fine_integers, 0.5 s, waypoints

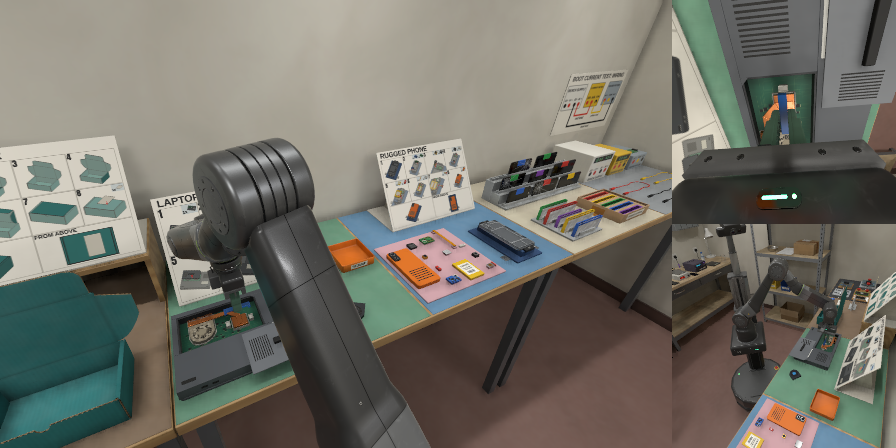R 315 520 76, 0 0 -100, -60 -80 0, 11. Base. Camera -89 43 659, 76 38 -52, 45 -89 0
31542,51981,7563,29749,-9966,3,1093,0,0,0

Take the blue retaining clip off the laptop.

35373,45957,8084,29760,-9972,6,8,-12,-13,0
